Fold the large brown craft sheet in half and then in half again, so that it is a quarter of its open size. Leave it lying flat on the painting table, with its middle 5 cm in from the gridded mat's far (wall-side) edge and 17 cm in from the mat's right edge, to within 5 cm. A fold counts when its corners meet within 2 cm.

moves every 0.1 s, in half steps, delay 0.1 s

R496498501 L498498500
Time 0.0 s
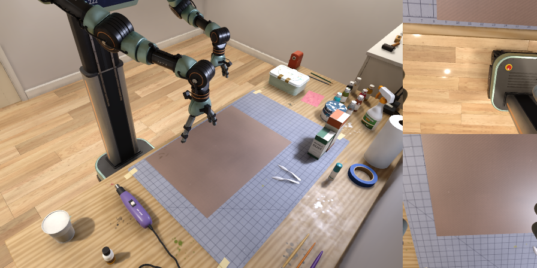C544 R505665429500600500572500570126t500425646i512574647m488574647e434590462 L529686549500600500428500430126t500575645i512426647m488426647e480616611

R496502501 L498502500
R496512501e500514498 L498512501e500516498
R496526501e500534500 L496528501e502532500
R496542501e500544500 L496542501e500546498
R496548501e503534495 L498548500e498550493
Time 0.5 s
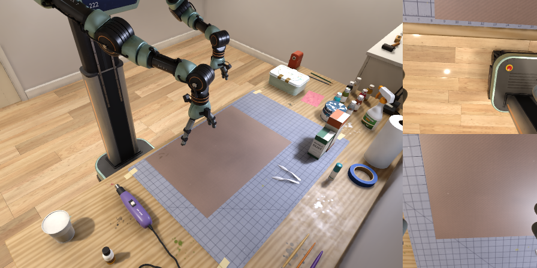C544 R505669429500600500572500570126t500425646i512574647m488574647e434593462 L529691549500600500428500430126t500575645i512426647m488426647e480620611

R496554501e504530493 L498552500e496550491
R496544499e503534495 L498546500e497546495
R496542501e501538496 L496544499e499546496
R496538501e500542500 L498538501e500544498
R496538501e500542500 L498538501e500544498
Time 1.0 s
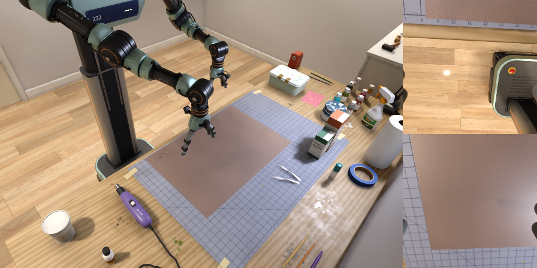C544 R505683429500600500572500570126t500425646i512574647m488574647e435603461 L529704549500600500428500430126t500575645i512426647m488426647e479632610

R496542501e500542498 L498542501e500544498
R496540501e500542498 L496542499e500546498
R496536501e500548502 L496538499e502544500
R496526501e497548505 L498526500e505536503
R496512501e498524501
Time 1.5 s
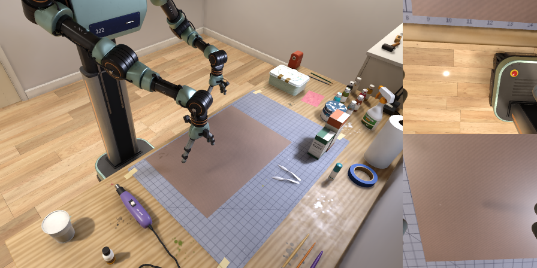C544 R505693429500600500572500570126t500425646i512574647m488574647e434616461 L529715549500600500428500430126t500575645i512426647m488426647e479644611

L498500501
hold
hold
L498500500
Rt500502500i500498500m500498500 Lt500497500i500503500m500503500
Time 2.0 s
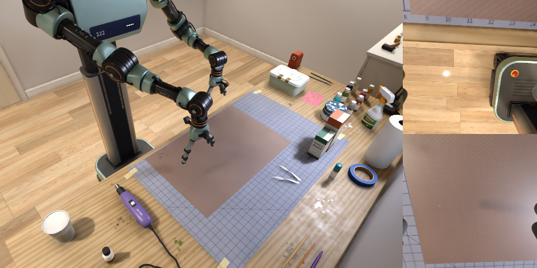C544 R505694429500600500572500570126t500425646i512574647m488574647e434619461 L529716549500600500428500430126t500575645i512426647m488426647e480646611

R492498500507506498500t500511500i500489500m500489500 L499496496500506500500t500489500i500511500m500511500
R488500497514512495500t500512500i500488500m500488500 L502494490500514500500t500488500i500512500m500512500
R485502494516516496500t500511500i500489500m500489500 L503494486500516498500t500489500i500511500m500511500
R483502494517518496500t500508499i500490499m500490499 L504494484500518498500t500492500i500511500m500511500
R477502492515524498500t500506500i500489500m500489500 L507490473500524500500t500494500i500511500m500511500
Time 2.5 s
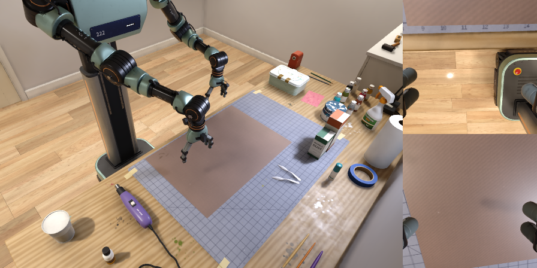C544 R504695428503600509578492563106t500438646i512561647m488561647e433620459 L530715547500600500422500437105t500562646i512439647m488439647e480647609

R469506490513532499500t500505500i500489500m500489500 L512486458500530500500t500495500i500511500m500511500
R464510487507534504500t500506500i500495500m500495500 L519486449500534500500t500494500i500504500m500504500
R464512487503534511500t500507500i500496500m500496500 L519486447500536500500t500493500i500504500m500504500
R466514487499534514500t500503500i500499500m500499500 L519490447500536500500t500497500i500501500m500501500
R466514489497536514500t500508501i500490500m500490500 L521492448500536500500t500493501i500510500m500510500
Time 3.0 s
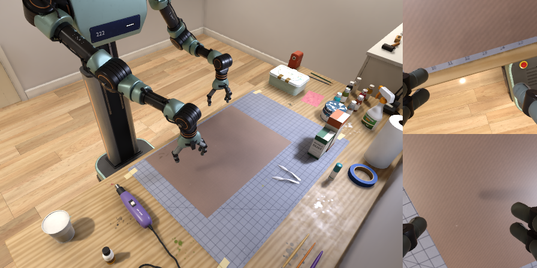C544 R496697425502599515592492537086t500447646i512550647m488550647e428627458 L534712536500600500407500462085t500553646i512450647m488450647e481653597

R467516490495534511500t500502500i500499500m500499500 L521494449500534498500t500498500i500502500m500502500
R467516490496536509500t500503500i500498500m500498500 L519492447500536498500t500497500i500502500m500502500
R467518490494534507500t500500499i500503500m500503500 L519494449500536500500t500499499i500497500m500497500
R467522490494534507500 L521496449500536500500
R471524493495536505500 L523498448499536498500
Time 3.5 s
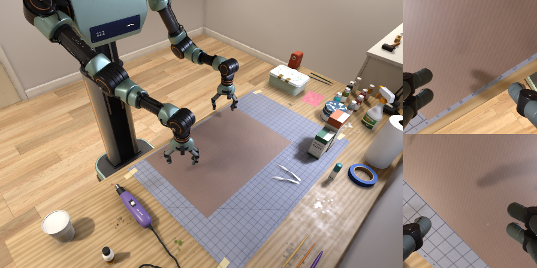C544 R489702422498599511600501507079t500451646i512547647m488547647e424632459 L540711522499600500400499494078t500549646i512453647m488453647e483656579

R473524491493536502500 L523498448499536498500
R475528494493536502500 L523498448500536500500
R479528495494534501500 L523500450500534500500
R482530498494534501500 L523504450500534498500
R484532498496534501500 L522508452500534498500
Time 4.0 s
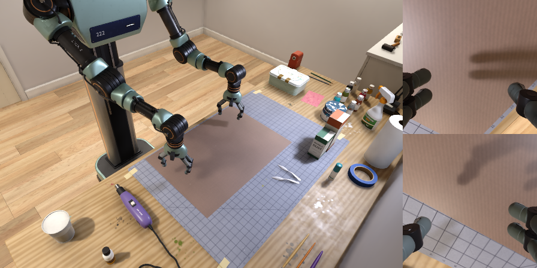C544 R483710420498600506597503474080t500451645i512547647m488547647e420638462 L547712508500600500403500526079t500549646i512452647m488452647e487655563

R488534499496536501500 L525510450498536500500
R492534500496536501500 L524516454498536500500
R493536502494536501500 L517528465500536500500
R494534501494534499500 L506540483500534498500
R495528503494536499500 L501540494499536498500
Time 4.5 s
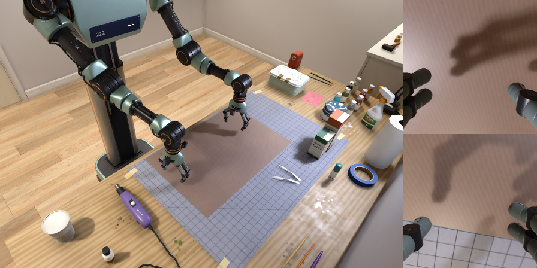C544 R481720420499600502583502444080t500451645i512547647m488547647e418640462 L553718497499600500417499556079t500549646i512452647m488452647e492649549

R496516501494534499500 L498530500498534500500
R497508503497524497500 L498514500498524500500
hold
R498498501500502500500
hold
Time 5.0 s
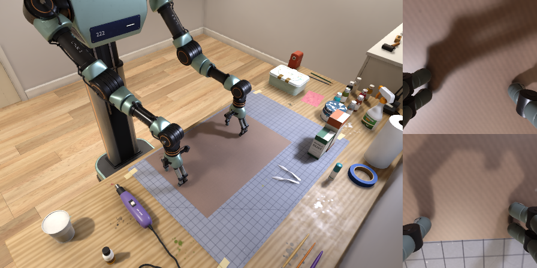C544 R481723420500600500570500428080t500451645i512547647m488547647e417641463 L553724496500600499430500572079t500549646i512452647m488452647e493648547

L498498501
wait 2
L498496501
R496496501 L495494503
hold
R496496501
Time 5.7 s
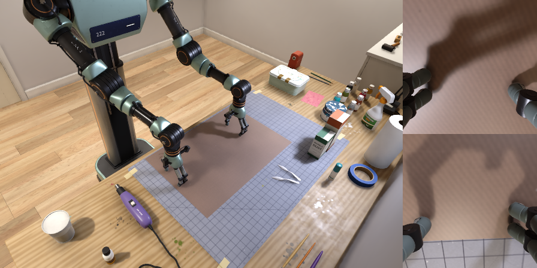C544 R481723420500600500570500428080t500451645i512547647m488547647e417641463 L553723497500600499430500571079t500549646i512452647m488452647e492648547

hold
hold
L498498500
R498500501 L498500500
R498502501 L498502501
R498502501 L498502501
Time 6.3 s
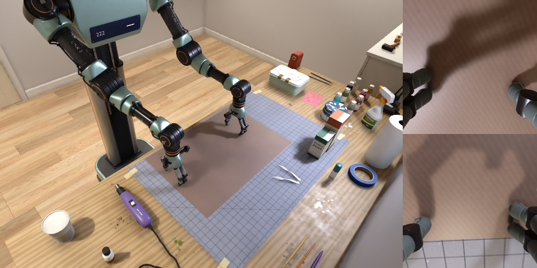C544 R481724420500600500570500428080t500451645i512547647m488547647e417641463 L553724497500600499430500571079t500549646i512452647m488452647e492648547

R496502501 L498502501
R496502501 L498502501
R498504501
L498502501502500500500
Ri500501500
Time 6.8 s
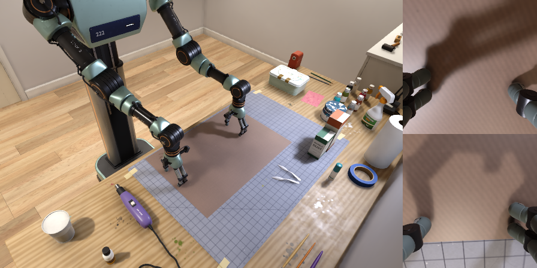C544 R481724420500600499570499428079t500451645i512547647m488547647e418640463 L553724497500600499430501572079t500549646i512452647m488452647e492648547

Rm500501500
hold
R491502502i500502500m500502500 L492502500m500499500
R477502501 L480502499
R461502499 L461502499i500499500
R440502500 L440502500t500501500
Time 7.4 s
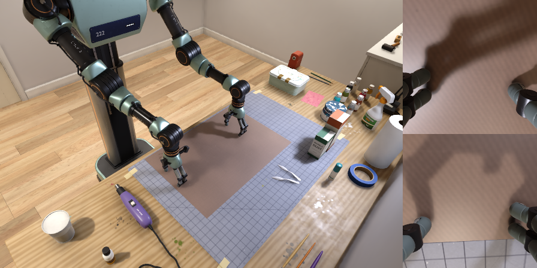C544 R479724420500600499570499428081t500451645i512549646m488549647e416642464 L552724496501600499430501571080t500548646i512452647m488451647e491649547

R428502499 L428502501
R424502500m500499500 L424502500i500501500m500501500
R424504498i500499500 L426502498
R426504498m500498500 L426502498
R433504498i500498500 L432504500i500502500m500502500
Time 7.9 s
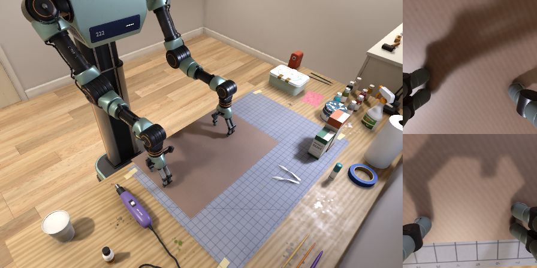C544 R463724419501600499570499428081t500451645i512550646m488550646e403653471 L535724496501600499430501571081t500549646i512451647m488451647e478657551

R444504501 L444504501
R461504501m500498500 L461504501
R479504501 L479504501
Ri500498500m500498500
Ri500498501 Li500502500m500502500
